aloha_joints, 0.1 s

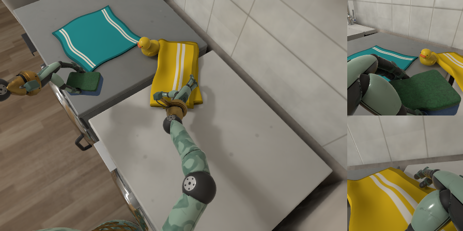R joints 113 25 40 73 32 30 -5, 640 -167 34, 67 53 -53, 64 -77 5, 81, tips 13 -31 89, 18 110 90, -2 108 93. L joints 141 30 29 85 -7 -17 20, 537 100 131, 14 -73 -67, -99 -16 -4, 49, tips 13 -6 104, 18 -68 106, 4 -69 105. Torso joints 548. Camera 191 -200 710, 44 2 -90, 15 -99 6
[2.467, 0.519, 0.514, 1.482, -0.129, -0.294, 0.352, 0.61, 0.013, -0.006, 0.104, 0.018, -0.068, 0.106, 0.004, -0.069, 0.105, 1.966, 0.441, 0.706, 1.282, 0.552, 0.519, -0.091, 1.00, 0.013, -0.031, 0.089, 0.018, 0.110, 0.090, -0.002, 0.108, 0.093, 0.548]

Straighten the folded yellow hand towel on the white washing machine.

[2.467, 0.519, 0.514, 1.482, -0.130, -0.294, 0.352, 0.43, 0.013, -0.011, 0.104, 0.018, -0.066, 0.106, 0.004, -0.067, 0.105, 1.900, 0.389, 0.714, 1.053, 0.579, 0.346, -0.123, 1.00, 0.012, -0.031, 0.089, 0.018, 0.110, 0.090, 0.002, 0.110, 0.091, 0.549]
